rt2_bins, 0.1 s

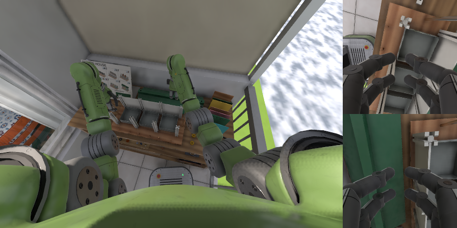R 606 -55 214, 0 -1 -100, -95 30 0, 13, tips 18 -14 147, 18 15 146, -18 14 147, -18 -15 147. L 498 327 263, 0 0 -100, 100 -2 0, 13, tips 19 14 147, 18 -14 147, -18 -15 147, -18 15 146. Base. Camera 102 -2 833, 50 -3 -87, -5 -100 0

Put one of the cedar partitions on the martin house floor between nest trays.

0 129 110 127 128 128 126 228 128 128 128 128 128 128 128 128 128 128 128 128 128 128 128 128 128 128 229 128 128 128 128 128 128 128 128 128 128 128 128 128 128 128
